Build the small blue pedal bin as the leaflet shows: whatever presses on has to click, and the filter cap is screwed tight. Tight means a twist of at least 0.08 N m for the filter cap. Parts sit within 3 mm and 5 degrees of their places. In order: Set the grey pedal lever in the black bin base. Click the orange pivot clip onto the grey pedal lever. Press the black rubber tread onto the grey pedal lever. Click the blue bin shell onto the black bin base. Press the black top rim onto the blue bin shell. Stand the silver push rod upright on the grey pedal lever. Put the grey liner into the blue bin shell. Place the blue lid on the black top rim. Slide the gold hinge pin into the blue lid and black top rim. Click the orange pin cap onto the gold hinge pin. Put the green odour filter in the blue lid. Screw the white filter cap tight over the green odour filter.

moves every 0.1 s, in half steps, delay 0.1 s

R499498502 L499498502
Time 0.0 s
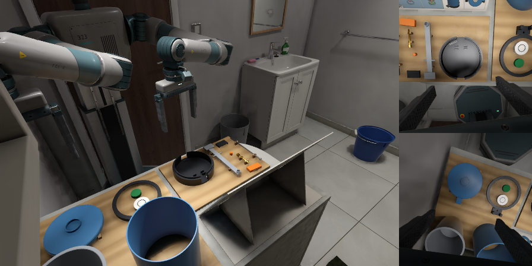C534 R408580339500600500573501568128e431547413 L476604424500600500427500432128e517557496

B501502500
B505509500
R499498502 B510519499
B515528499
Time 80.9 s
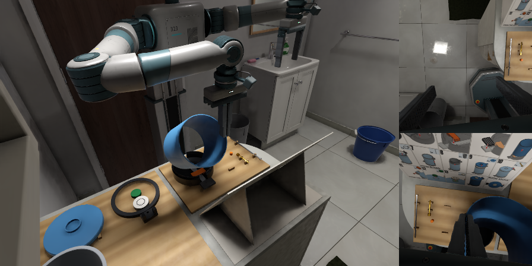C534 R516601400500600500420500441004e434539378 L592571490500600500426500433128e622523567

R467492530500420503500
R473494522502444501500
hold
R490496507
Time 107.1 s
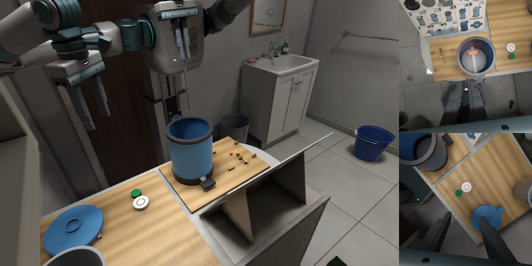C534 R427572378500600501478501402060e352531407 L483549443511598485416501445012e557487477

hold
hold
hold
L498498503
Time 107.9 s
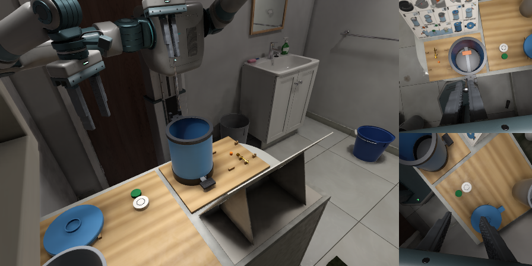C534 R427572378500600501478501402060e352531407 L476546440510598485416500445012e550485475

L484528495496500499500
L483532492
L486532495
L492528497497500500500
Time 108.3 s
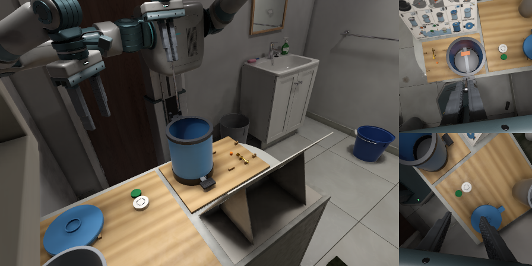C534 R427572378500600501478501402060e352531407 L474550439511598483416500445011e549487474

L496518502
hold
hold
hold
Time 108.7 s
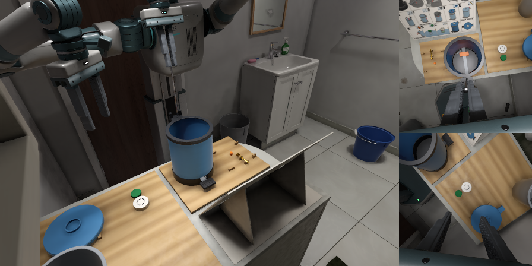C534 R427572378500600501478501402060e352531407 L473554438511598482416499445011e548489473

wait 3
L499500504
L499502504502502501500
L499504504
L499504504
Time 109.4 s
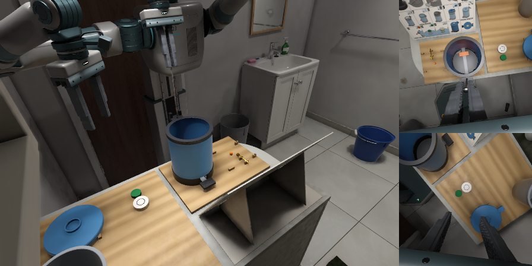C534 R427572378500600501478501402060e352531407 L473554438511598482416499445011e548489473

L500504503
hold
L500502503
L502502504
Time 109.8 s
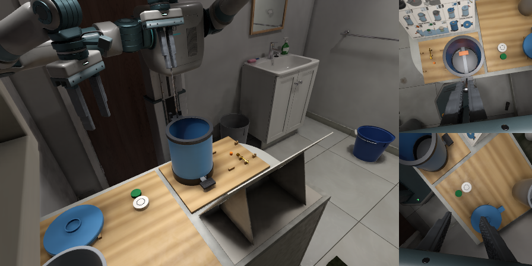C534 R427572378500600501478501402060e352531407 L473555438510598483416499446011e548490472

L502504504
L502506504
L500506503
L499506504
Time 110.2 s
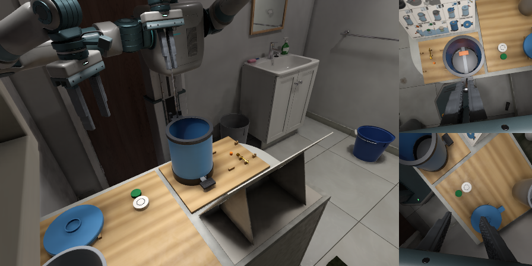C534 R427572378500600501478501402060e352531407 L473556438510598483416499446011e549490472

L499504504
L499504504
hold
hold
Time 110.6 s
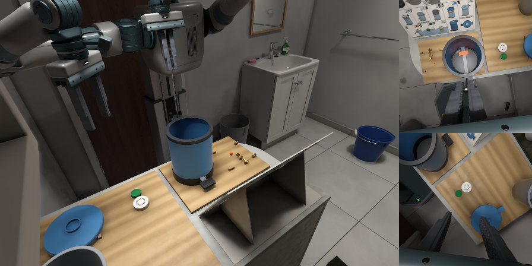C534 R427572378500600501478501402060e352531407 L473557438510598483416499446011e549491472

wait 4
L499498504
hold
hold
L502534504
L503568502
L504602501
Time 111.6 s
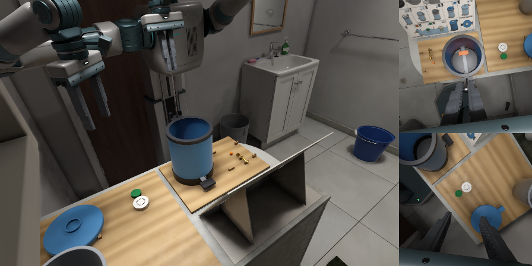C534 R427572378500600501478501402060e352531407 L473558438510598483416499446011e548491472

L504616498
L500622500
L496622502
L495620504
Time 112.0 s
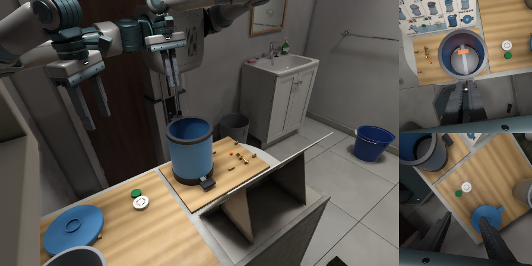C534 R427572378500600501478501402060e352531407 L474575438510598483416499446011e549500468

L493618502
L495610504
L499594504
L499564504
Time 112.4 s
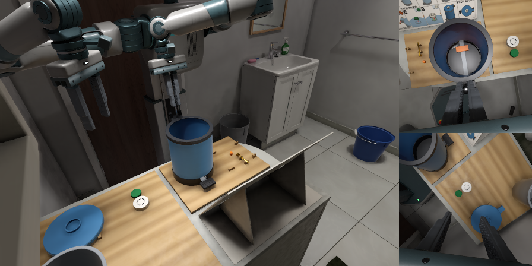C534 R427572378500600501478501402060e352531407 L473593438511598483416500446011e548511465

hold
hold
hold
L499500504500498500500
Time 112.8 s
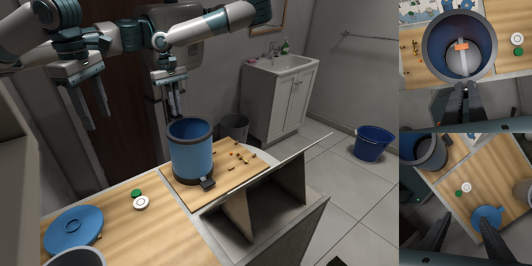C534 R427572378500600501478501402060e352531407 L473601438510598483416499446011e547516464

hold
hold
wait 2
L502502504499502502500
L502504504
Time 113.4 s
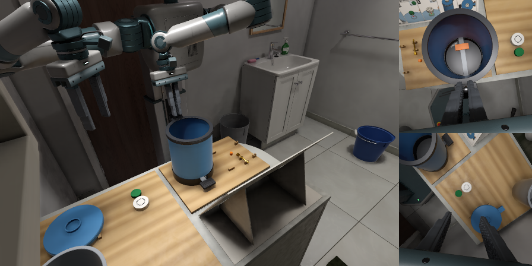C534 R427572378500600501478501402060e352531407 L473601438511598483416500445011e547516464

L502508504
L502512504
L502514504
L502514501
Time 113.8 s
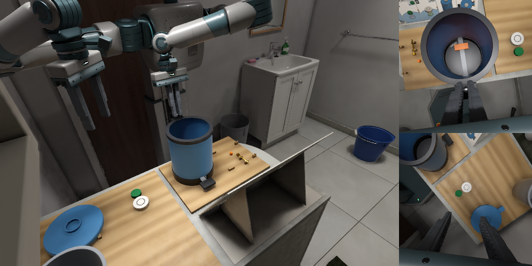C534 R427572378500600501478501402060e352531407 L473603438510598482416499446011e548517464

hold
hold
L500500503
hold
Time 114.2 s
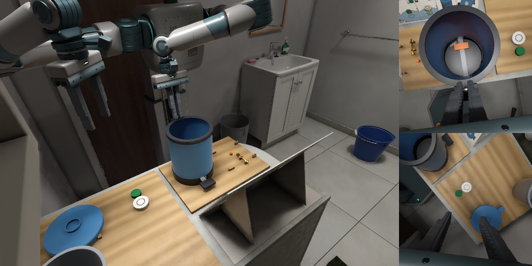C534 R427572378500600501478501402060e352531407 L473605438510598482416499446011e548518463

hold
R501498466500498500540 L500498503498500499514
R501502426 L500492503498500499511
R502518381500496500500 L499468504
R501538353500494500500 L508440509
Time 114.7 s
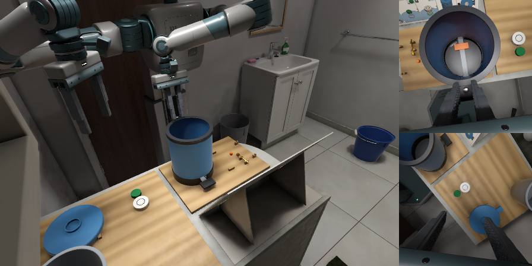C534 R427572376500600501478501402081e354532406 L473605438510598482416499446025e548518463

R500558334e557520451 L547424528502500501500
R499568326497494500500e567520448 L591424552505500504500
R500572324496494502500 L631432572506500505500
R503570327494494501500 L654442582506500505538
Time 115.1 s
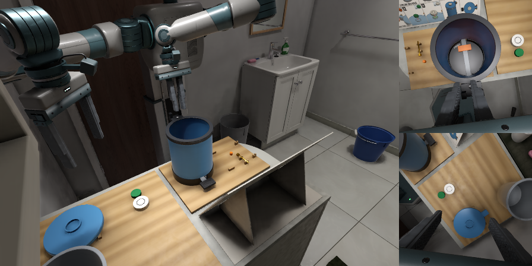C534 R427578353501600503481503402100e362534398 L476597439510598482416499446022e554512467

R505576328494494501500 L664452589509500504500e662472608
R502582328494494501500 L664458589509500504500
R497584342494494501500 L654462584510500503500
R494578360 L643466576509500502500
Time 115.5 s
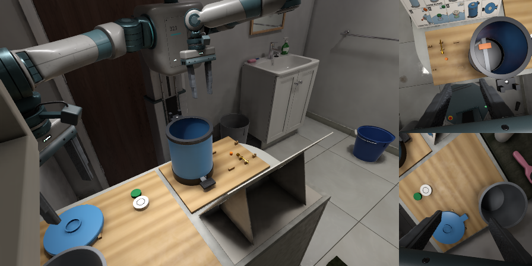C534 R428591323501600502484503401100e377538389 L502587453507599485416498446060e579507482

R495572381496496502500 L641472572509498502500
R498570403496496502500 L653476576509498502500e622508653
R500562430 L665476580509498504500e620512676
R500542460 L674474582509500504500e611514692
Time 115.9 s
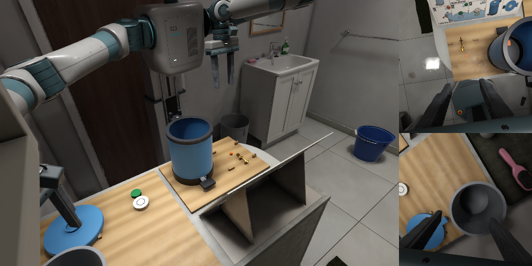C534 R428603303502600503487503401100e397541382 L524583463505599489416499446060e599507503

L674472582509500504500
L671474579509500502500
L666480578509500502500
R497498500497500500500 L662486580509500502500e544532677
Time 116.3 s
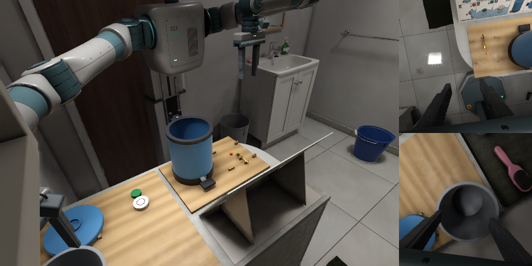C534 R428608297501600501488501401100e406542380 L551579475502600494416498446060e615509533

L652494575508500503500e529530657
L630504566508500503500
L600510551
L560510530
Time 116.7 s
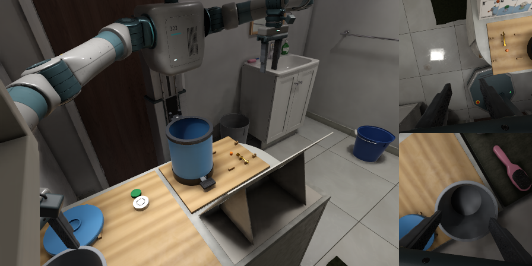C534 R428608297500600501488501401100e406542380 L574577486500600498416499446060e621514559

hold
hold
hold
hold
